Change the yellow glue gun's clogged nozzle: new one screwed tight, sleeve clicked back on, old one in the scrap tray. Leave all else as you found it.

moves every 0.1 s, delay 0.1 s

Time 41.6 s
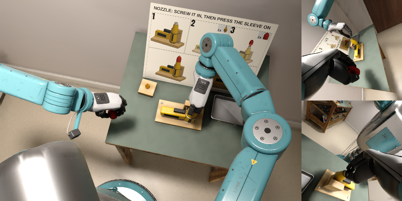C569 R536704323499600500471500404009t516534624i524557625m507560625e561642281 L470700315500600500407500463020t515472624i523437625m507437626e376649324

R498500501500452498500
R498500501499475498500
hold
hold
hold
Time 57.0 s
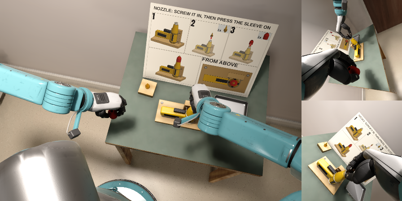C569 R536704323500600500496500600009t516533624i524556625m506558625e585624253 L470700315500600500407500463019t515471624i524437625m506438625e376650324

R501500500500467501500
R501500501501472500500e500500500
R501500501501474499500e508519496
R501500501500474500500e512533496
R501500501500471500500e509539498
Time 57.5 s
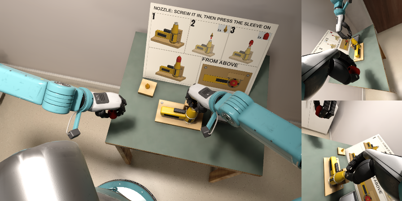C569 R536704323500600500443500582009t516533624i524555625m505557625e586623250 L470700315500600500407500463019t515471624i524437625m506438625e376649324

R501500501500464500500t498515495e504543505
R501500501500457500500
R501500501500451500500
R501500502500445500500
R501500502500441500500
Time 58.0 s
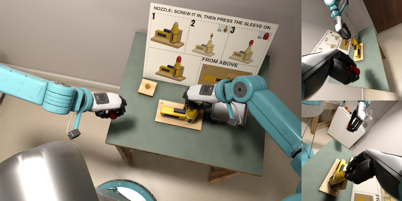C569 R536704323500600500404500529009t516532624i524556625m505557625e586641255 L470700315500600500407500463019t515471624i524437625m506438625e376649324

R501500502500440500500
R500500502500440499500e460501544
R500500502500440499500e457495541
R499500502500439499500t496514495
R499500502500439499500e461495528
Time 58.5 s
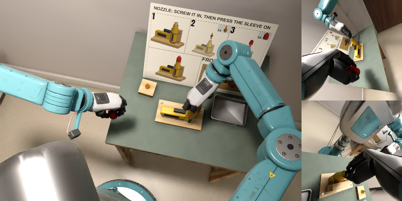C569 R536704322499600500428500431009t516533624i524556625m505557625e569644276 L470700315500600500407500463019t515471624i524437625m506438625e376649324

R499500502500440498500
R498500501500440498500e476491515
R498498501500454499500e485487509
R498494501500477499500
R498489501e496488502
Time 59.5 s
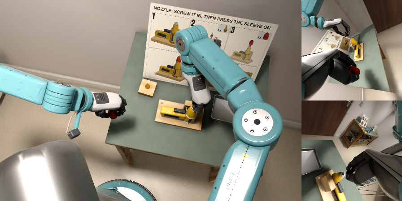C569 R536696323500600500524500403009t512532624i524555625m506559626e555634285 L470700315500600500407500463019t515471624i524437625m506438625e376649324

Re499496500
hold
hold
R501501500500501500500
R505503501500509500500
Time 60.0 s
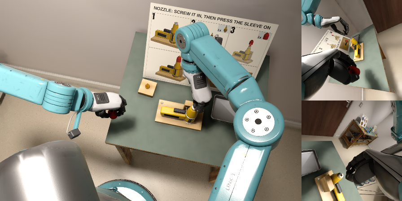C569 R536694323500600500524500403009t513532624i524554625m506559625e554633285 L470700315500600500407500463019t515471624i524437625m506438625e376649324

R511507503500520500500
R518511505500533500500e507511498
R523513506500543500500t502511497e511513495
R526515505500548500500t503513497i498496499m500491496e516516492
R527516505500550500500t503514495i498495498m500490495e520516488
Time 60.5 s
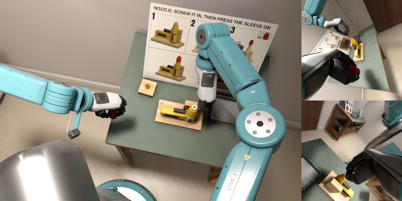C569 R544698325500600500473500404009t513532624i524555625m506559625e559639283 L470700315500600500407500463019t515471624i524437625m506438625e376649324

R528518505500552500500t502515495e524513484
R527518506500552500500i498494497
R527517506501551500500
R528517505501551500500
R528516505501552500500e534504465
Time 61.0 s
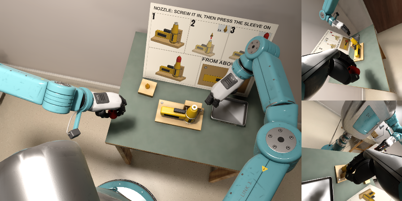C569 R558708328500600500407500464009t514533624i523555625m506558625e573645271 L470700315500600500407500463019t515471624i524437625m506438625e376649324

R528516506500551500500e530502464
R527517506501550500500e527501464
R524519505501546500500e522501467
R516519504501531500500
R507520503501515500500
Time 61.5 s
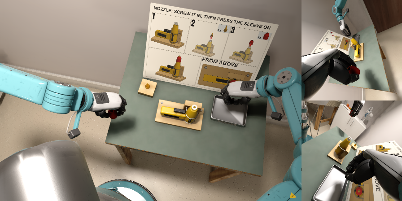C569 R572717331500600499412500548009t514533624i523555625m506558625e585647256 L470700315500600500407500463019t515471624i524437625m506438625e376649324

R502514502t501512496i499495499m500491496
Rt501509497i500497499m500492496
hold
R499500499t501510497
Rm499493497
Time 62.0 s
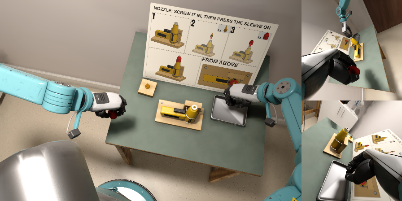C569 R573721332500600500416500554009t515532624i524555625m506558625e585648256 L470700315500600500407500463019t515471624i524437625m506438625e376649324

R500500500
hold
R500503500
R500510500
R500520501
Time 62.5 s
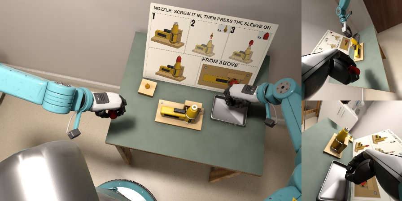C569 R573722331500600500416500554009t515532624i524555625m506558625e585649256 L470700315500600500407500463019t515471624i524437625m506438625e376649324

R500528500
R500529500
R499526500
R500519500
R500514500
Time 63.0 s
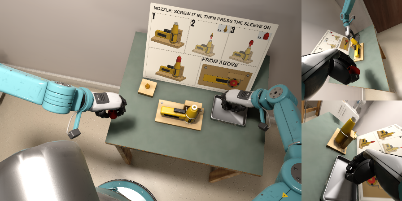C569 R573734332500600500416500554009t515532624i524555625m506558625e582657259 L470700315500600500407500463019t515471624i524437625m506438625e376649324

R501509500
hold
hold
Rt500509498m500494498
Rt500503499i500499500m500498499
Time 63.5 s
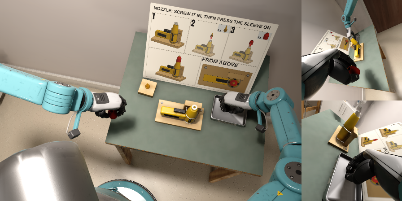C569 R573738332500600500416500554009t515532624i524555625m506558625e581659259 L470700315500600500407500463019t515471624i524437625m506438625e376649324

R500501499t500499500i500501500m500501500
Rt500499500i500502500
Rt500498500i500502500m500502500
Rt500498500i500503500m500503500
Rt500494500i500508500m500507500
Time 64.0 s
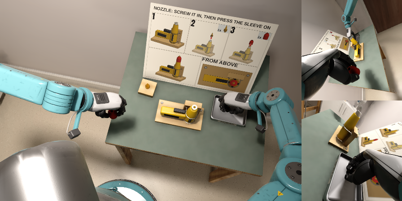C569 R573738331500600500416500554014t515530624i524558625m506560625e581659259 L470700315500600500407500463019t515471624i524437625m506438625e376649324

Rt500491500i500513500m500511500
Rt500494500
Rm501505500
hold
Ri499501500
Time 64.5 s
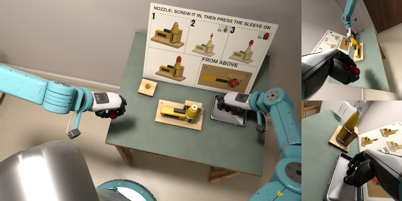C569 R573738331500600500416500554034t515522624i524571625m507571625e581659259 L470700315500600500407500463019t515471624i524437625m506438625e376649324

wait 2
R500498500
R501490500
R501480500
R500466500
R497456501
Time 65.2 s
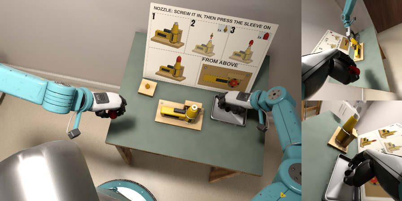C569 R573734331500600500416500554034t515522624i524571625m507571625e582657258 L470700315500600500407500463019t515471624i524437625m506438625e376649324

R492455503
R484461506
R473472509e500483504
R464482511e496485509
R455492514e492490514
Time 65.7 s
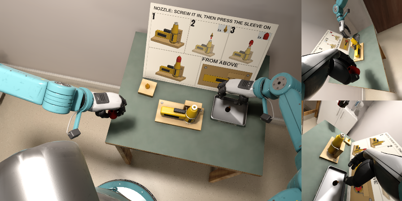C569 R567714334500600500416500554034t515522624i523571625m507571625e586646256 L470700315500600500407500463019t515471624i524437625m506438625e376649324

R450497516e488494519
R448500516e486496521
R447499516e483495523
R446500516e480496525
R446499517e477495525
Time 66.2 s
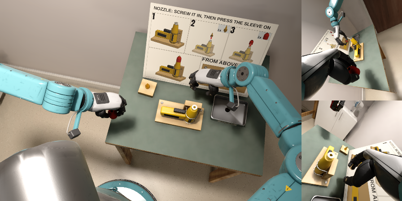C569 R541712341500600500416500554034t515522624i523571625m507571625e579642265 L470700315500600500407500463019t515471624i524437625m506438625e376649324

R447501516e474497527
R448500516e472497526
R448500516e469499526
R449500516e467499524
R452504515e466501522
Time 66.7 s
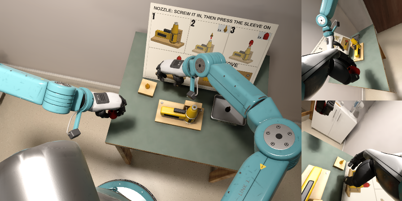C569 R514712350500600500416500554034t515522624i523571625m507571625e565640279 L470700315500600500407500463019t515471624i524437625m506438625e376649324

R458509512e469505518
R474516507e479512512
R491520503e490513505
R499515501
R501507500
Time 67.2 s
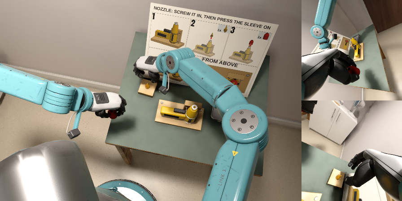C569 R497718355500600500416500554034t515522624i524571625m507571625e552644286 L470700315500600500407500463019t515471624i524437625m506438625e376649324

hold
hold
hold
R501509499
R501520498
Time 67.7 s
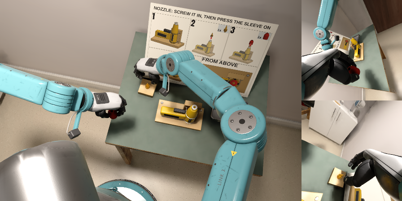C569 R497720355500600500416500554034t515522624i524571625m507571625e552645286 L470700315500600500407500463019t515471624i524437625m506438625e376649324

R501530498
R501532499
R501527499
R500519500
R500511500
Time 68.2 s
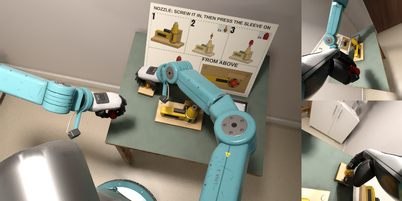C569 R497735354500600500416500554034t515522624i524571625m507571625e550656286 L470700315500600500407500463019t515471624i524437625m506438625e376649324

hold
R500501500
Lt502480493i497510497
hold
hold
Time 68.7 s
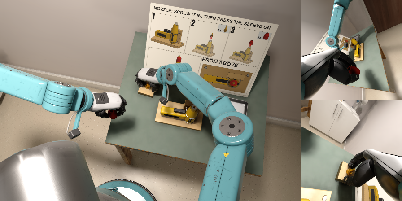C569 R497736354500600500416500554034t515522624i524571625m507571625e549657286 L470700315500600500407500463019t515471624i523437625m506438625e376649324

Rt500504500i500496500m500496500
hold
Ri500496500m500496500
Rt500503500i500496500m500496500
Ri500496500m500496500
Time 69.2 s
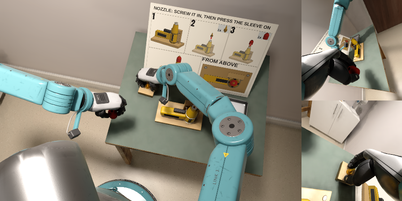C569 R497736354500600500416500554025t515526624i523566625m507566625e549657286 L470700315500600500407500463019t516471624i523436625m506437625e376649324

Rt500503500i500496500m500496500
Rt500503500i500496500m500496500
Ri500496500m500496500
Rt500503500i500496500m500495500 Lt501480494i499511497m500509496
Rt500503500i500496500m500501500
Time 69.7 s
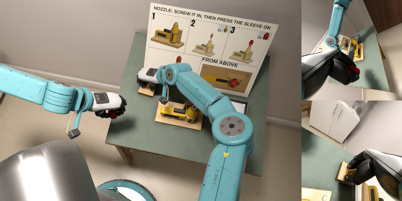C569 R497736354500600500416500554016t515530624i524561625m507561625e549657286 L470700315500600500407500463019t516471624i523436625m506437625e376649324

Rt500503500i500496500
Rt500499500i500495500
Rt500502499i500499499m500497499
Rt501509497i499497498m500493498
R500498500t502516495i499495497m499491497
